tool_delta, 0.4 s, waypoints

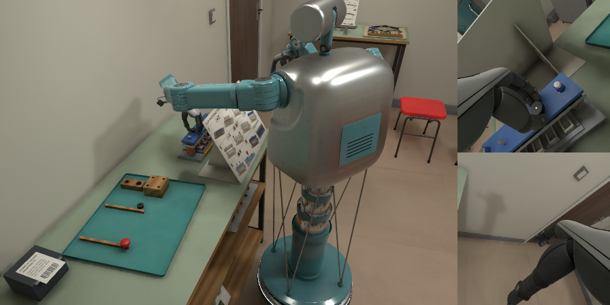R 234 656 1623, 0 100 0, -50 0 86, 96, tips 15 -12 123, 21 106 124, 4 106 125. L -183 778 1324, -1 100 0, -93 -1 38, 26, tips 15 -27 124, 24 -67 125, 6 -67 125. Base. Camera 898, -2 57 82, 100 3 0

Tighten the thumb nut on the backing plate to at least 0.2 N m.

R501500501500500500500 L500500499501499409503t499502500i500499500m500499500 B500500500
